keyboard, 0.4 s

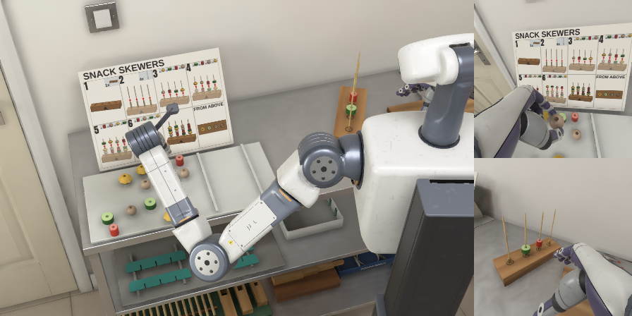R 497 1108 1365, -48 88 -2, -30 -14 94, 96, tips 15 -12 123, 21 106 124, 4 106 125, -13 107 122, -28 104 102. L -216 1093 1184, 38 87 33, 65 0 -76, 11, tips 15 -28 124, 15 -65 125, 6 -44 66, -10 -41 59, -22 -40 54. Base. Camera 1261, -1 69 72, 100 1 0

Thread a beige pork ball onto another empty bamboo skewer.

L> d66 r14 w43 e6 x11 thumb -1 0 -1 ring 0 -1 0
